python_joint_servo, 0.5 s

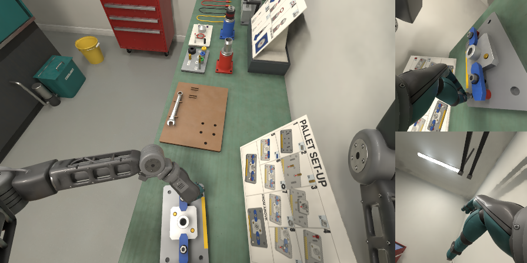R joints 86 12 -16 97 16 -72 24, 604 -151 1692, 90 23 -37, 38 -1 92, 96, tips 15 -12 123, 21 106 124, 4 106 125, -13 107 122. L joints 57 49 -86 117 100 -49 -98, 347 23 958, 27 -40 -88, 78 62 -5, 0, tips 16 -37 125, 16 -55 126, 6 -44 68, -10 -41 60. Torso joints 450. Base. Head 6 60. Camera 226 7 1597, 49 5 -87, 11 -99 0
right.servo_j([1.498, 0.212, -0.282, 1.696, 0.280, -1.259, 0.411])
right.gripper.move(0.096)
right.move_thumb(0.015, -0.012, 0.123)
right.move_index(0.021, 0.106, 0.124)
right.move_middle(0.004, 0.106, 0.125)
right.move_ring(-0.013, 0.107, 0.122)
left.servo_j([0.992, 0.852, -1.493, 2.049, 1.754, -0.857, -1.715])
left.gripper.move(0.000)
left.move_thumb(0.016, -0.037, 0.125)
left.move_index(0.016, -0.055, 0.126)
left.move_middle(0.006, -0.044, 0.068)
left.move_ring(-0.010, -0.041, 0.060)
torso.move(0.450)
base.move(0.000, 0.000, 0.000)
head.move(0.110, 1.050)

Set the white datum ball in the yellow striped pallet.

left.servo_j([0.974, 0.841, -1.499, 2.028, 1.745, -0.847, -1.734])
left.move_thumb(0.016, -0.043, 0.123)
left.move_index(0.016, -0.051, 0.124)
